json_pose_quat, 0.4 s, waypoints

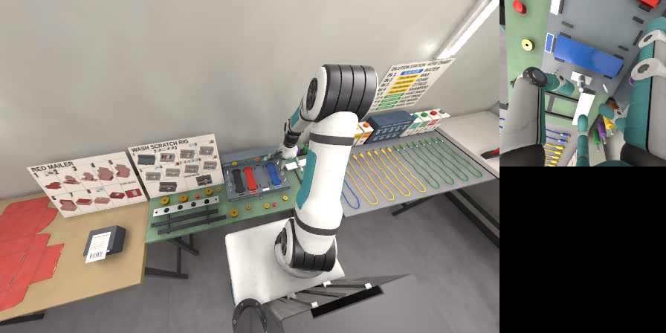R 503 -154 132, 0 1 -100, 82 -57 -1, 52, tips 0 -34 135, 113 -37 129, 20 28 135, -20 28 135, -110 -36 132. Base. Head -14 54. Camera 13 168 872, 56 -14 -81, -25 -97 0
{"arm": {"position": [0.503, -0.154, 0.132], "rotation": [0.003, -0.887, -0.461, -0.001], "gripper": 0.052, "thumb": [0.000, -0.034, 0.135], "index": [0.113, -0.037, 0.129], "middle": [0.020, 0.028, 0.135], "ring": [-0.020, 0.028, 0.135], "little": [-0.110, -0.036, 0.132]}, "base": [0.000, 0.000, 0.000], "head": [-0.250, 0.950]}

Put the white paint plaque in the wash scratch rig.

{"arm": {"position": [0.524, -0.276, 0.126], "rotation": [0.002, -0.748, -0.664, -0.001], "thumb": [0.000, -0.033, 0.135], "middle": [0.019, 0.027, 0.135], "ring": [-0.020, 0.028, 0.136], "little": [-0.113, -0.037, 0.128]}}
